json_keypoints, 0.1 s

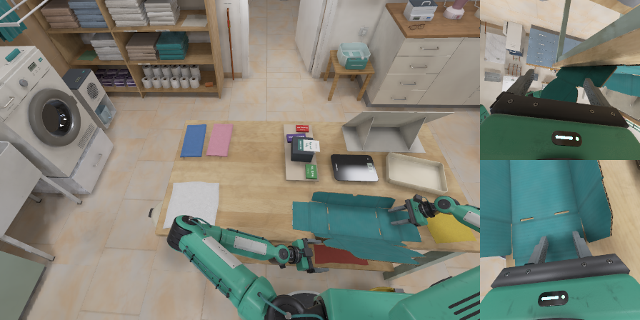R 528 -299 898, 4 65 -76, 100 -6 0, 50. L 329 57 931, 14 -90 -42, 99 15 0, 100. Base. Camera 53 326 1988, 58 8 -81, 7 -100 -5
{"right": {"points": [523.5, -377.0, 989.3, 493.3, -297.1, 898.0, 563.3, -301.3, 898.1]}, "left": {"points": [312.9, 164.4, 981.3, 388.5, 65.6, 931.0, 269.8, 47.6, 931.2]}, "base": [0.0, 0.0, 0.000]}

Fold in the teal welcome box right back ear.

{"right": {"points": [522.7, -375.4, 980.2, 492.2, -296.4, 888.2, 562.4, -300.6, 888.2]}, "left": {"points": [328.7, 162.4, 979.8, 404.3, 63.7, 929.3, 285.6, 45.6, 929.6]}}
